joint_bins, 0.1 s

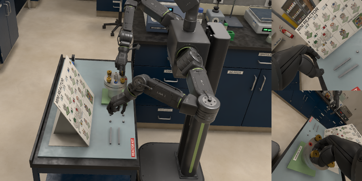R joints 118 37 -131 129 84 -23 13, 375 -36 166, 1 -1 -100, 21 98 -1, 18, tips 11 23 104, 22 52 105, 5 55 103, -8 35 48, -18 35 43. L joints 124 101 -122 132 65 -65 37, 408 372 207, 0 0 -100, -100 0 0, 33, tips 12 -17 104, 20 -62 106, 5 -62 105, -8 -34 55, -18 -33 50. Torso joints 731. Base. Camera 452 1534 1146, -8 -82 -57, -100 4 8

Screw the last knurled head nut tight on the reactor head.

121 129 137 134 108 108 164 9 128 128 127 128 128 128 128 128 128 128 128 128 128 128 128 128 128 128 128 128 128 128 102 128 128 128 128 128 128 128 128 128 128 128 128 128 128 128 128 128 128 128
